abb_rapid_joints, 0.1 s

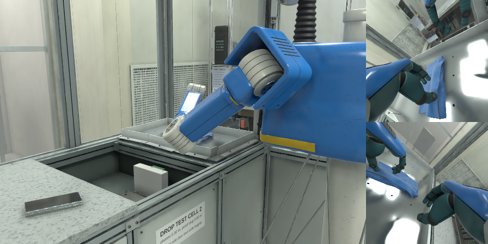R joints 9 16 4 139 6 -109 18, 465 -264 119, 5 -1 -100, 98 -21 5, 30, tips 15 24 125, 21 69 126, 4 69 126. L joints 46 16 -45 97 35 -70 15, 551 -113 74, 9 -7 -99, -64 76 -11, 35, tips 15 -22 124, 21 -72 125, 4 -72 125. Torso joints 567. Base. Camera -297 1019 418, 62 -75 -21, -77 -63 -1
T_ROB_R: MoveAbsJ [9.4,15.5,3.6,139.1,6.2,-109.4,18.4], vmax, fine, tool0;
T_ROB_R: g_MoveTo 30.2;
T_ROB_R: Set_thumb [14.8,24.1,124.7];
T_ROB_R: Set_index [21.2,69.4,125.6];
T_ROB_R: Set_middle [4.3,69.1,125.7];
T_ROB_L: MoveAbsJ [46.5,16.4,-45.2,97.4,35.5,-70.2,15.1], vmax, fine, tool0;
T_ROB_L: g_MoveTo 35.3;
T_ROB_L: Set_thumb [15.1,-21.8,124.1];
T_ROB_L: Set_index [20.8,-72.2,125.1];
T_ROB_L: Set_middle [3.9,-72.0,124.9];
Set_torso [566.8];
Set_base [0.0,0.0,0.0];

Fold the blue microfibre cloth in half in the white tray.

T_ROB_R: g_MoveTo 29.9;
T_ROB_R: Set_thumb [15.0,23.6,124.8];
T_ROB_R: Set_index [21.2,69.2,125.6];
T_ROB_R: Set_middle [4.3,68.9,125.6];
T_ROB_L: MoveAbsJ [44.7,14.1,-45.8,98.9,25.4,-72.7,24.9], vmax, fine, tool0;
T_ROB_L: g_MoveTo 36.0;
T_ROB_L: Set_thumb [14.9,-21.8,123.7];
T_ROB_L: Set_index [20.8,-72.5,125.2];
T_ROB_L: Set_middle [3.9,-72.2,124.9];
Set_base [-0.1,-0.1,0.0];
